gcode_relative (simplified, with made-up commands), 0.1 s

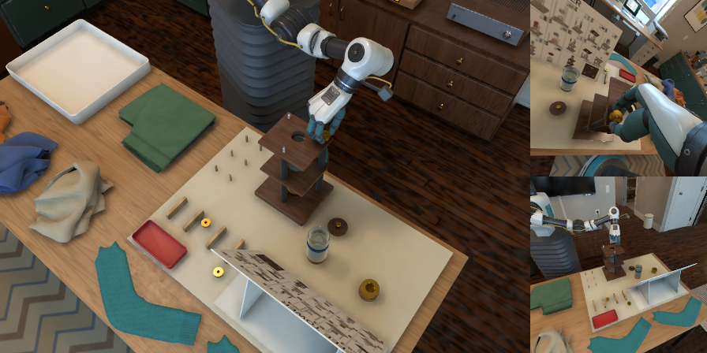R 614 -191 288, 0 0 -100, 4 -100 0, 19, tips 15 29 124, 23 63 126, 5 63 124, -10 42 56, -22 42 51. Base. Camera 1193 -683 1199, -50 27 -83, 51 86 -3

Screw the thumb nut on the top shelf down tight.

G91 G1 X0.0 Y0.0 Z0.0 A0.0 B0.0 C0.0 S4.6
M100 (thumb) -1.1 -5.2 2.1
M100 (index) 0.0 2.9 1.0
M100 (middle) 0.0 1.9 1.0
